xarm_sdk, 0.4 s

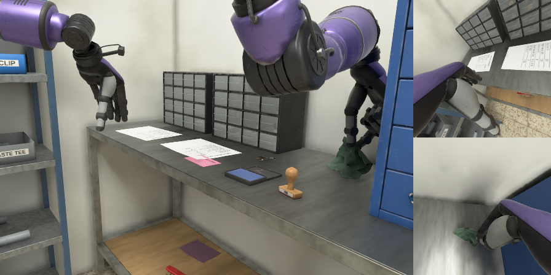R 650 -856 988, -6 30 -95, 17 -94 -31, 0, tips 27 72 216, 29 96 218, 12 79 110, -17 75 98, -39 74 89. L 765 -23 1009, 0 0 -100, -100 0 0, 168, tips 26 19 216, 37 -182 218, 7 -183 219, -22 -184 213, -49 -181 180. Camera -349 -502 1207, 97 11 -22, 11 -99 1
right.set_servo_cartesian([649.9, -855.6, 987.9, -162.1, 0.2, 10.3])
right.set_gripper_position(0)
right.move_thumb(26.7, 71.7, 215.6)
right.move_index(28.5, 96.3, 217.6)
right.move_middle(11.7, 79.2, 109.9)
right.move_ring(-17.3, 74.9, 97.8)
right.move_little(-38.5, 73.7, 89.1)
left.set_servo_cartesian([764.6, -23.5, 1008.7, 179.9, -0.1, -90.0])
left.set_gripper_position(850)
left.move_thumb(26.4, 18.6, 216.2)
left.move_index(36.8, -182.5, 218.3)
left.move_middle(7.0, -183.1, 219.2)
left.move_ring(-21.9, -183.9, 212.8)
left.move_little(-49.0, -180.8, 180.0)

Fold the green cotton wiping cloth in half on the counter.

right.set_servo_cartesian([642.9, -864.8, 1022.4, -158.4, 0.3, 11.8])
right.set_gripper_position(1)
right.move_thumb(28.0, 86.6, 210.4)
right.move_index(31.0, 80.9, 212.0)
right.move_middle(11.6, 79.3, 110.0)
right.move_ring(-17.5, 74.5, 97.7)
right.move_little(-37.5, 72.9, 89.4)
left.set_servo_cartesian([764.5, -23.7, 1008.8, 180.0, 0.0, -90.0])
